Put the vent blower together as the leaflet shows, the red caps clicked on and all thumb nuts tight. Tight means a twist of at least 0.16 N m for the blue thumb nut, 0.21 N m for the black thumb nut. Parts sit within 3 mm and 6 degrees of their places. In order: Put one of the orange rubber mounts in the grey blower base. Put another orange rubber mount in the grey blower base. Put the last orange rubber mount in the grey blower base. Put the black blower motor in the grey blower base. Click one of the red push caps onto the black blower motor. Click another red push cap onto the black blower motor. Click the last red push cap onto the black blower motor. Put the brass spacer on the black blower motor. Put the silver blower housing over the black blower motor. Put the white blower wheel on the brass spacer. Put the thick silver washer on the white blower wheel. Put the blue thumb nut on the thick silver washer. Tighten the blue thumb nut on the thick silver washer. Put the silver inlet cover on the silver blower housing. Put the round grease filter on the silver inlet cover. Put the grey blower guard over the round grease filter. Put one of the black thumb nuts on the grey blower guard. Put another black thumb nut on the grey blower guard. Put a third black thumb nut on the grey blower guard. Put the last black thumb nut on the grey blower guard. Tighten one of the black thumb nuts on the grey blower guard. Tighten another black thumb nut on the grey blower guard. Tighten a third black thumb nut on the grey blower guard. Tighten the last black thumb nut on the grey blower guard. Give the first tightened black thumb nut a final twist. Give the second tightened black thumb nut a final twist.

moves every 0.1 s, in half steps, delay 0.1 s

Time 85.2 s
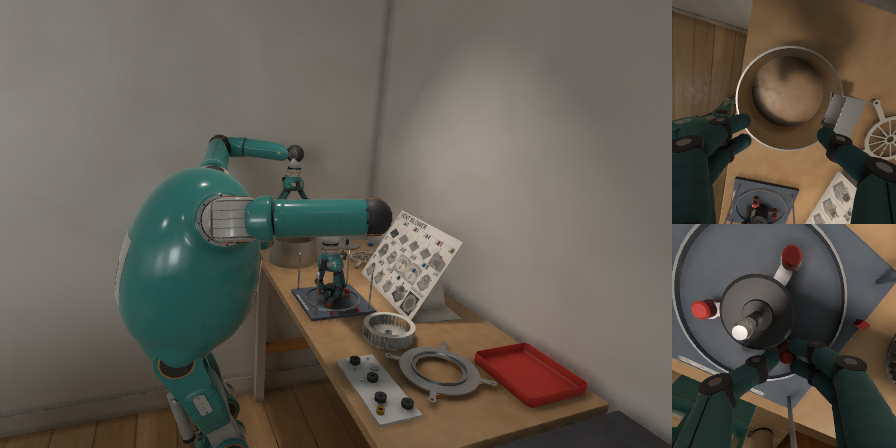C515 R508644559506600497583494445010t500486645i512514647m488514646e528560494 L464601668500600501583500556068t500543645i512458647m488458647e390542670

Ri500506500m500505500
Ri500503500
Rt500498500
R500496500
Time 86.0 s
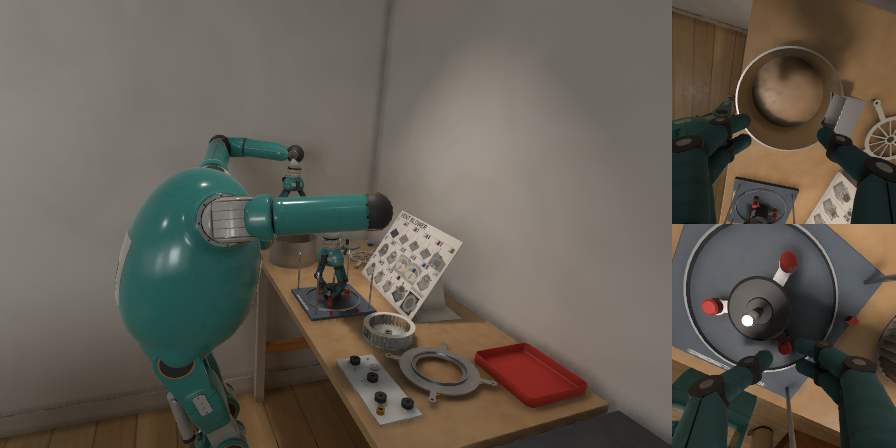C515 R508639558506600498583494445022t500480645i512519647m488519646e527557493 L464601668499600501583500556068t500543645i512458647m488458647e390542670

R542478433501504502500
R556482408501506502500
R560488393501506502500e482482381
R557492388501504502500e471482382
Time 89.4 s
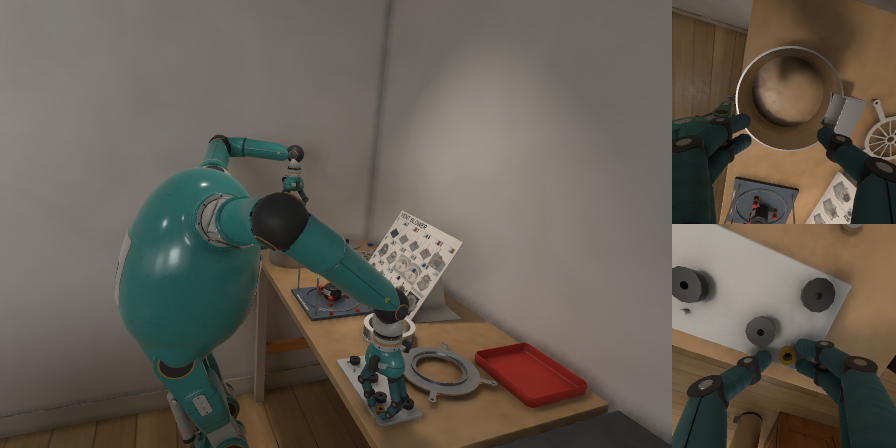C515 R534650438500600500571500430022t500480645i512519647m488519646e480546413 L464601668499600501583500556068t500543645i512458647m488458647e390542670

Rt500505500i500495500
Rt500505500i500495500m500496500
Rt500505500i500495500m500496500
Rt500505500i500495500
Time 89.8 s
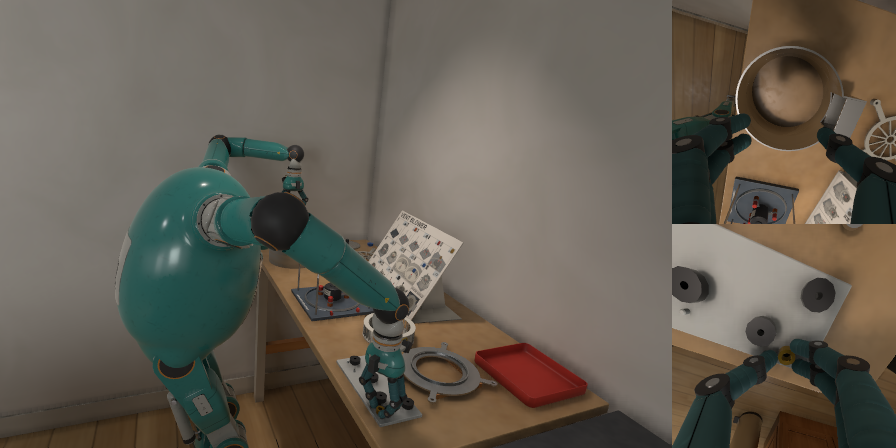C515 R534650438500600500571500430011t500485645i512514647m488515646e480546413 L464601668499600501583500556068t500543645i512458647m488458647e390542670

Rt500501499i500499499m500501500
Rt500504498i500497498m500498499
Rt500507497i500494497m500495498
Rt500508497m500493498
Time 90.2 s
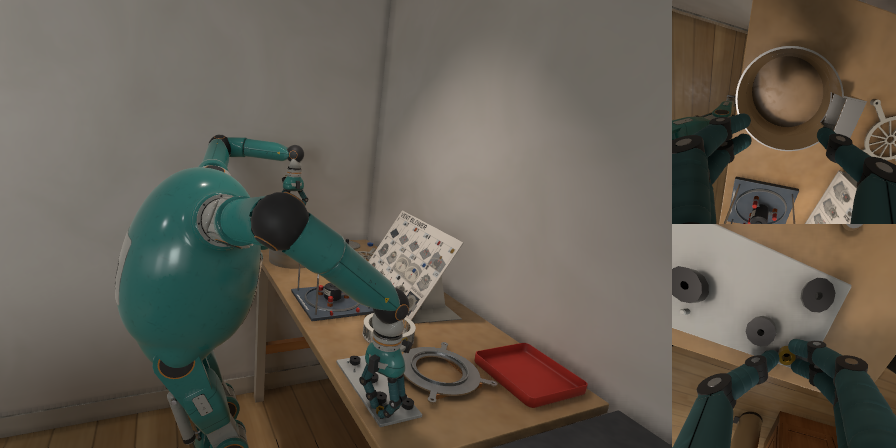C515 R534650438500600500571500430009t500487645i512512646m488514646e480546413 L464601668499600501583500556068t500543645i512458647m488458647e390542670

Ri500494498m500494498
Ri500493498
Rt500507497
hold
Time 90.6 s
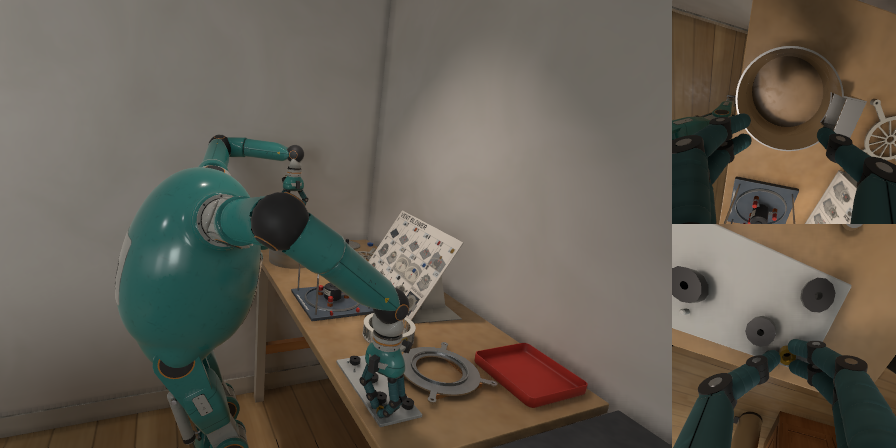C515 R534650438500600500571500430007t500488645i512512647m488512646e480546413 L464601668499600501583500556068t500543645i512458647m488458647e390542670

hold
R501482502
R500466509500496500500
R502462530500484500500
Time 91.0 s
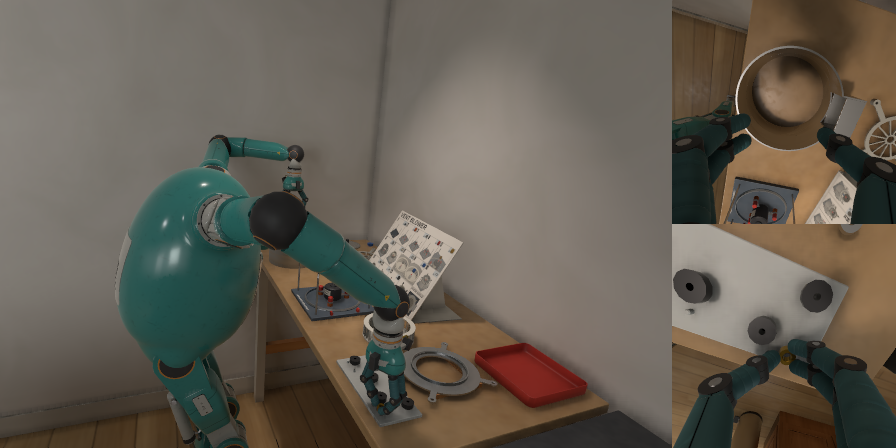C515 R534647438500600500572500431007t500488645i512512647m488513646e479545413 L464601668499600501583500556068t500543645i512458647m488458647e390542670

R504464556500472500500
R505464585500464500500
R505464605500460500500
R501466616500458500500
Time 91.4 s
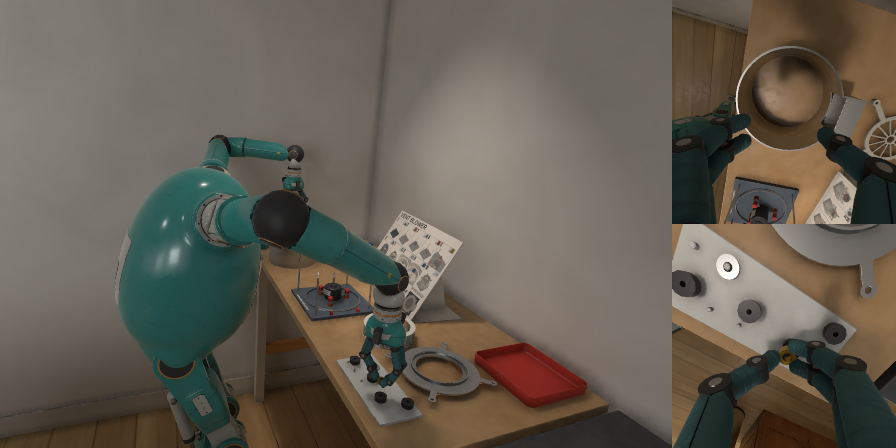C515 R535640453500600500585500448007t500488645i512512647m488513646e481545414 L464601668499600501583500556068t500543645i512458647m488458647e390542670

R499468615500458500500
R495470617500458500500e564502541 Le502500499
R493472618500458500500
R491472617500460500500
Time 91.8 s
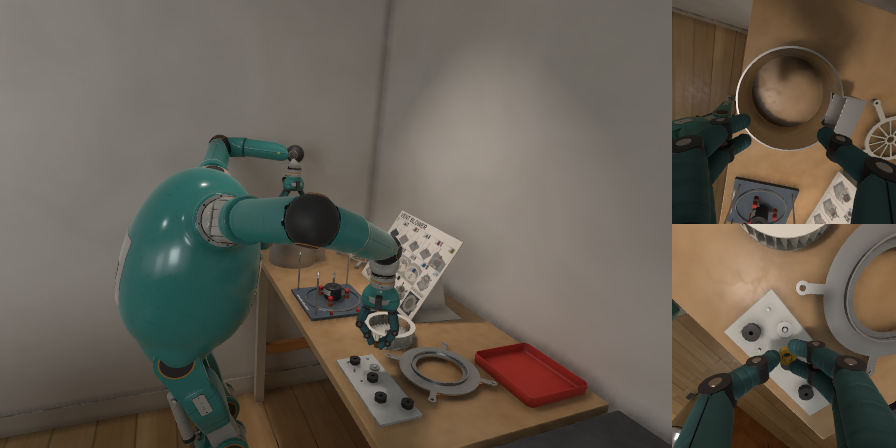C515 R535632482501600500598499482007t500488645i512512647m488513646e497546423 L464601668499600501583500556068t500543645i512458647m488458647e390542670

R486476617501460502500
R484476618501460502500
R482478617501460502500
R479478617502460499500e558496587
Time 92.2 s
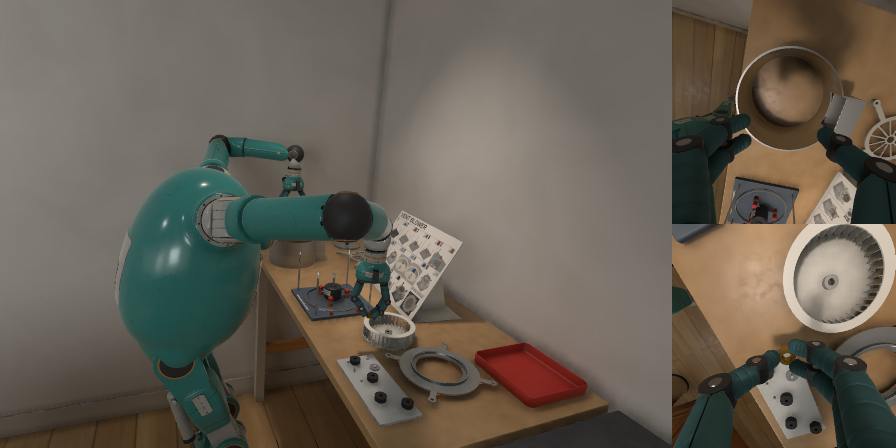C515 R531627508499600500599501512007t500488645i512512647m488513646e512547439 L464601668499600501583500556068t500543645i512458647m488458647e390542670

R476480616502460499500e552492592
R472480616500460500500
R469482615500460500500
R466482614502460499500
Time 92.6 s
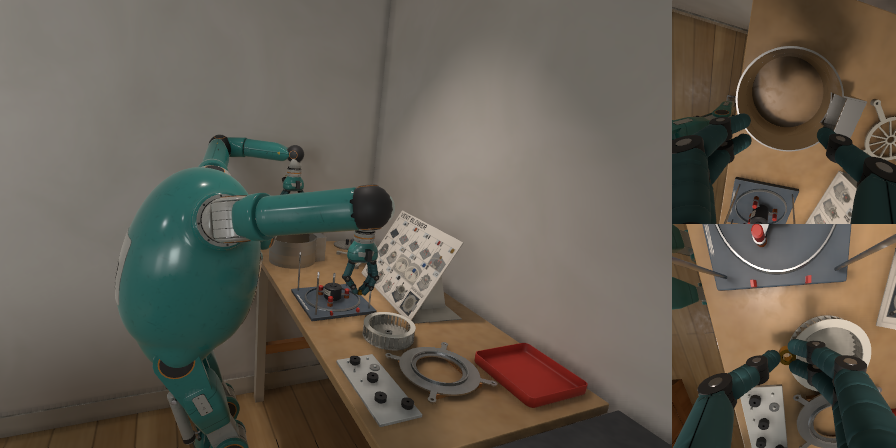C515 R526622534500600500591500542007t500488645i512512647m488513646e522546461 L464601668499600501583500556068t500543645i512458647m488458647e390542670

R464486613502458499500e523498610
R462490610502458499500e515498607
R462494605502458499500e507504605
R465498590502462499500e502508591
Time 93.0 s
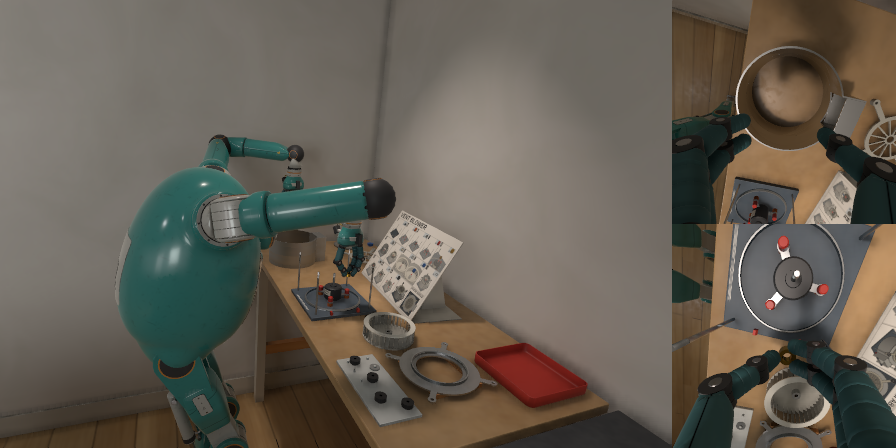C515 R519620555500600500575500566007t500488645i512512647m488513646e526546479 L464601668499600501583500556068t500543645i512458647m488458647e390542670

R471504571502466499500e496508572
R481514546501476502500
R490516525503488501500
R496516509502496499500
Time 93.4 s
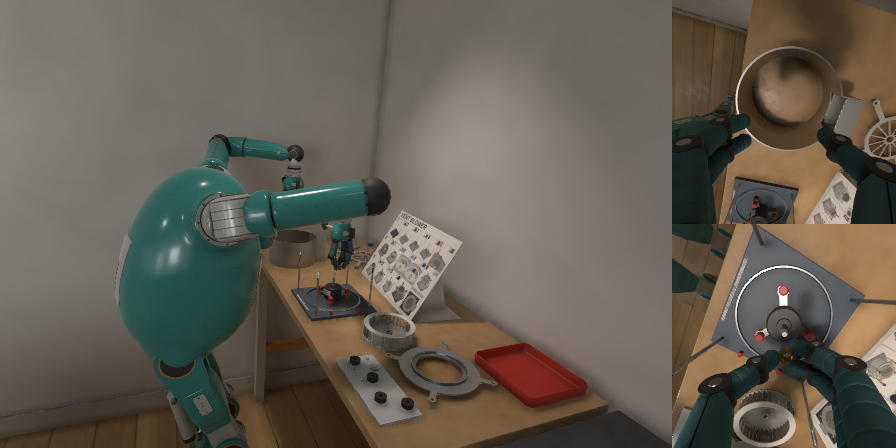C515 R513622570499600501559500581007t500488645i512512647m488513646e526549497 L464601668499600501583500556068t500543645i512458647m488458647e390542670

hold
R500500500500500500500
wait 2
R494502501
R486506503
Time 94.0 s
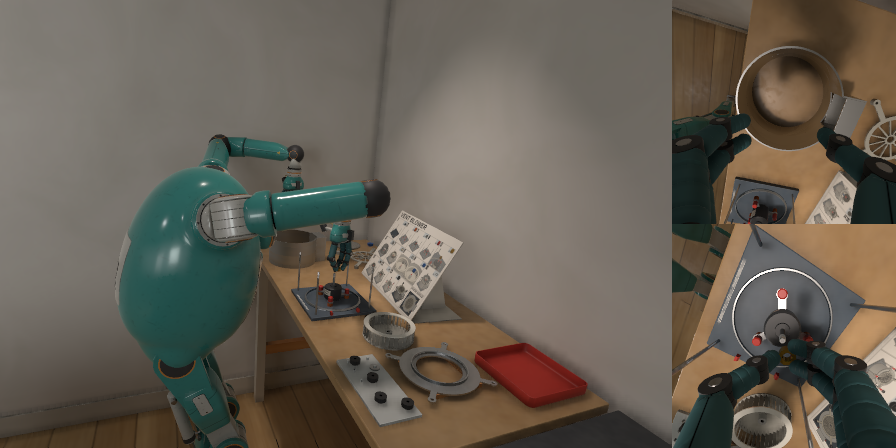C515 R513623570500600501559499581007t500488645i512512647m488513646e526550497 L464601668499600501583500556068t500543645i512458647m488458647e390542670

R486510503
R492512502
R496512500
R498514501
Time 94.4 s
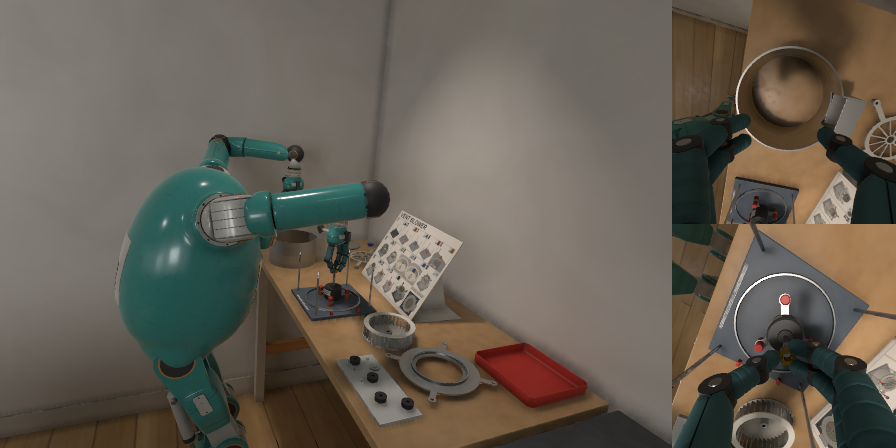C515 R510625570500600501559500581007t500488645i512512647m488513646e526551498 L464601668499600501583500556068t500543645i512458647m488458647e390542670

R500520500
R500526500
R500530500
R500530500
